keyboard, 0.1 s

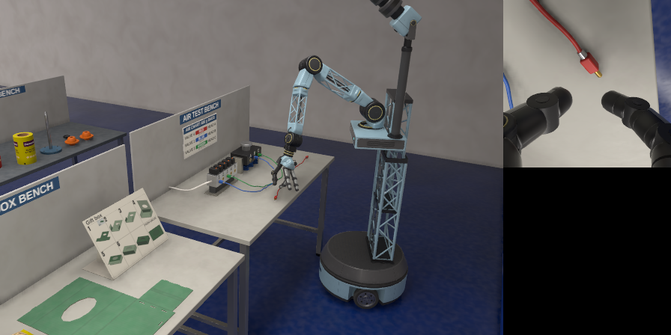R 180 1152 2617, -30 92 -24, 64 1 -77, 28, tips 0 -27 176, 30 125 157, 0 25 178, -30 122 159. Base. Camera 1247, 1 37 93, 100 -2 0

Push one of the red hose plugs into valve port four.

> f2 q4
